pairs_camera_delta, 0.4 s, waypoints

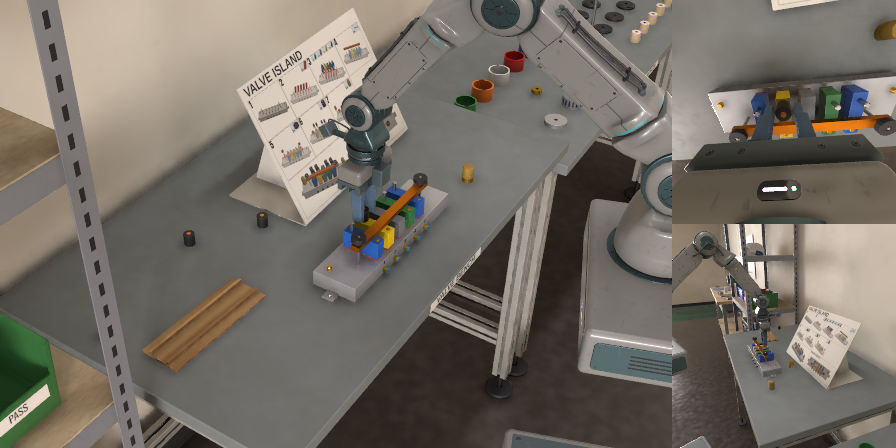R 52 -26 1748, -1 79 62, 56 -51 65, 28. Base. Camera 1148, 0 -79 -62

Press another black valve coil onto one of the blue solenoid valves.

position x=+0 y=-11 z=-7 rotation rx=+0.0 ry=+0.1 rz=-0.1 | base forward=+0 left=+0 turn_left=+0.0
